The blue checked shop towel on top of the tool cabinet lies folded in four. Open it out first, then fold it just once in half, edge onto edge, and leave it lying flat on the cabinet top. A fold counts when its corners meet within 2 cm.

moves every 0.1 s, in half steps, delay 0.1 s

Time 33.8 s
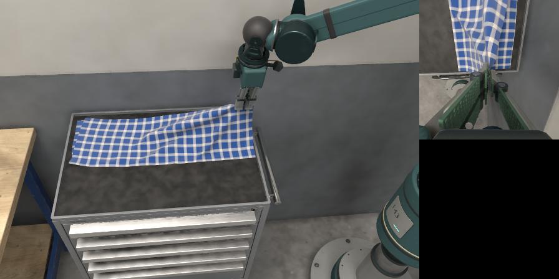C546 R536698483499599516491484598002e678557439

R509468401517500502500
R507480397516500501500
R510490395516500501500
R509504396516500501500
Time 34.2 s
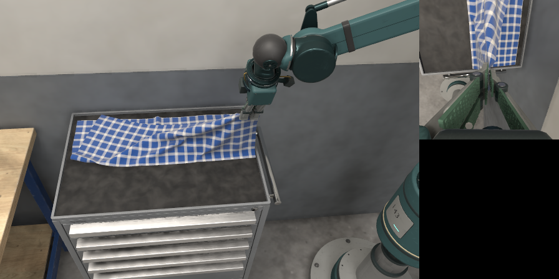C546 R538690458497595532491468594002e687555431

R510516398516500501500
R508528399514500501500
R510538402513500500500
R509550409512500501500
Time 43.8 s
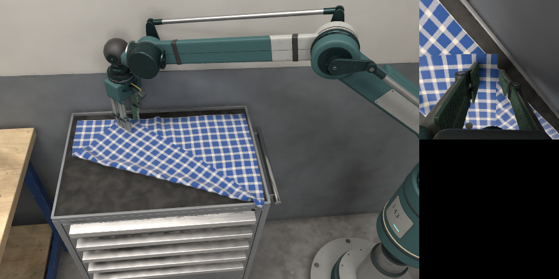C546 R434736499501600501562498579047e587629461

R501504502499500498476
R499504498
R495504494502500499464
R492504493
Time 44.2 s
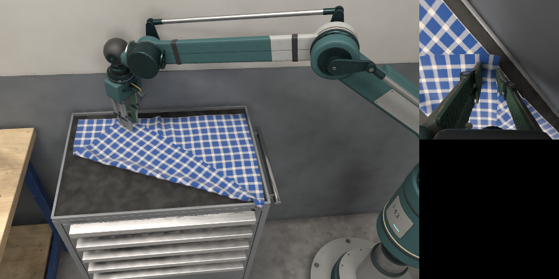C546 R434736499501600501562498579012e587630461

R493502490500500500494
R492500489500500500494
R492500489
R492502489
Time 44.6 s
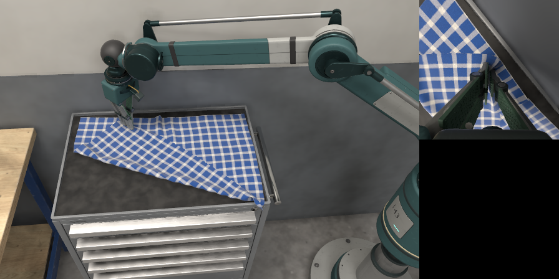C546 R432737497501600501562498579002e586631460

R492500489
R493500490
hold
hold
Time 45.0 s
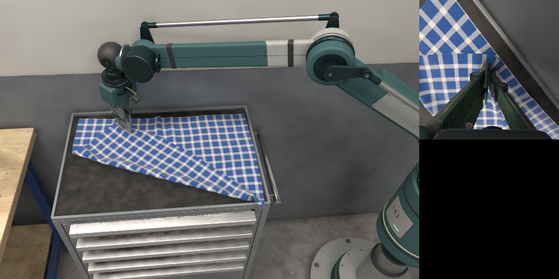C546 R431737495502600501562498579002e585633459

hold
R496484497
R495468496
R497458495
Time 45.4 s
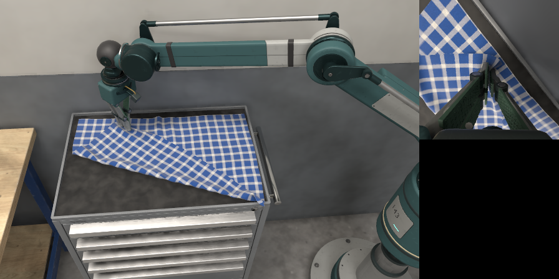C546 R430734495502600501562498579002e585633459

R497454495
R497456495
R495464496
R497480499
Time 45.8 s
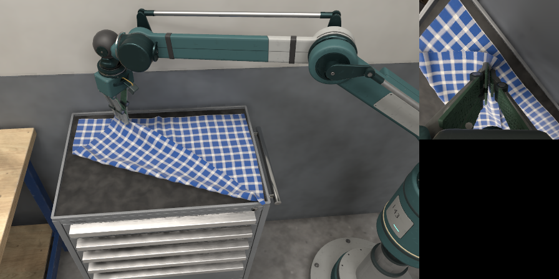C546 R430724493502600501562498579002e585631458

hold
hold
hold
hold
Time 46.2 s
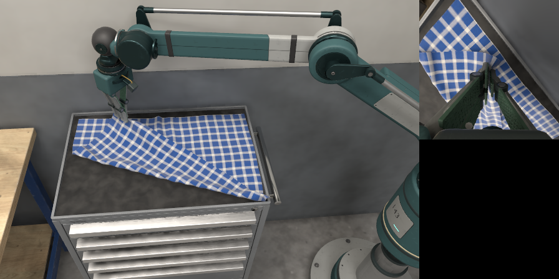C546 R430723493501600501562498579002e586631458

hold
R496478484503496501500
R493454465506492499500
R492436450510488497500
R485432442510486497500
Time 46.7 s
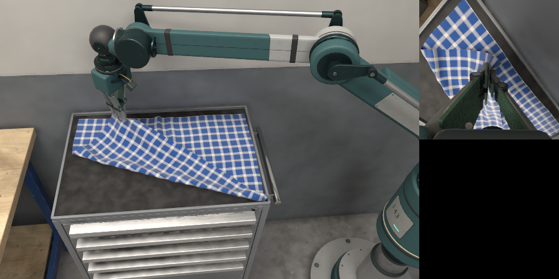C546 R429716489502600504558495581002e585629454

R482430428512484498500
R479436421512484498500
R476444411514482497500
R474452407514480497500
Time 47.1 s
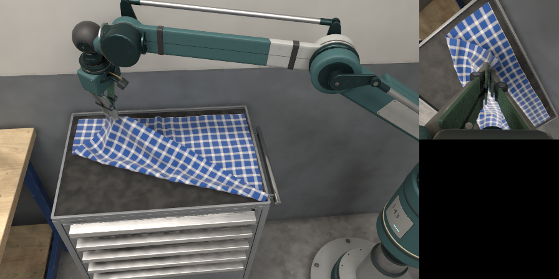C546 R425703475503599511550488586002e583631447

R472462399516480501500
R473472401517480502500
R472482395518478504500
R470490396519478506500
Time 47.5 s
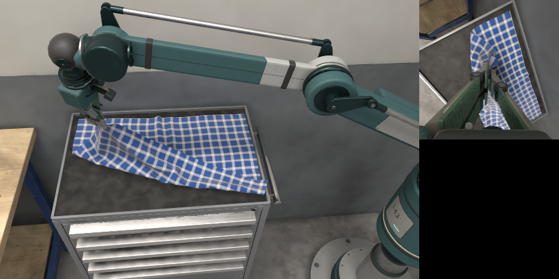C546 R419694454502597523536478591002e579639434

R473500392518480509500
R472510395518480509500
R474520399517480507500
R472532399516480505500
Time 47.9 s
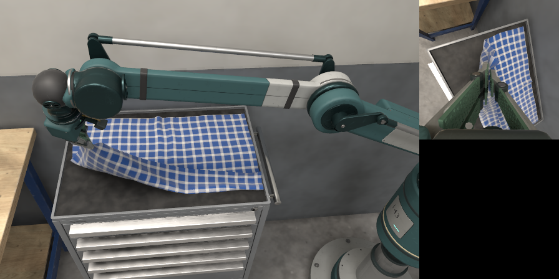C546 R413694429492593537522465591002e579640415

R473542406515482503500
R475550409515482503500
R477564417514484504500
R481572426511486503500
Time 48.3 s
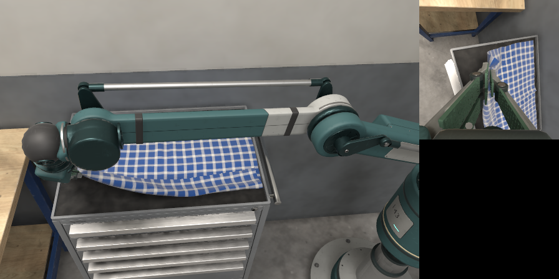C546 R407703410485588545511456589002e578646406

R483580441508488503500
R487582453507492501500
R491574471504494500500
R492566481
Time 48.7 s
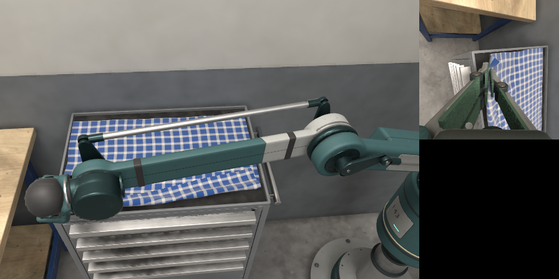C546 R403722396479583551504449586002e577655396

R499546489499498498500
R498536492
R499518498499500498500
hold
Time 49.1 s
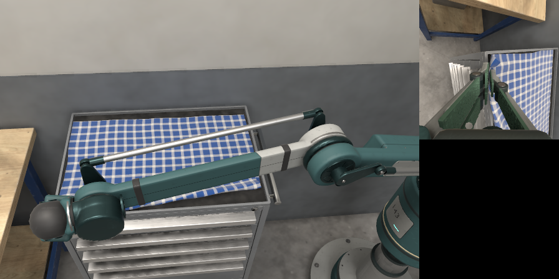C546 R403731394478583551502448585002e576659395

hold
hold
hold
R500500500500500500521
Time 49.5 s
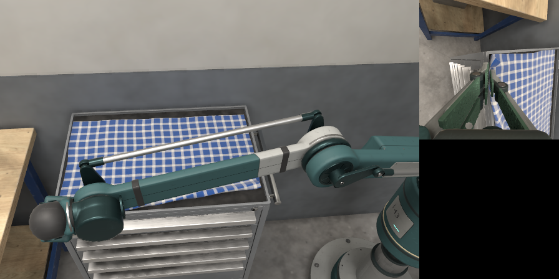C546 R403732394479583551502448586002e575660395

hold
hold
hold
hold
hold
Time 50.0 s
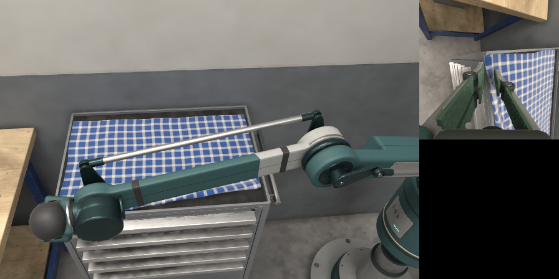C546 R403732394479583551502448586023e575661395

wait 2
R502508495
R502516490
R502518478
R502512470
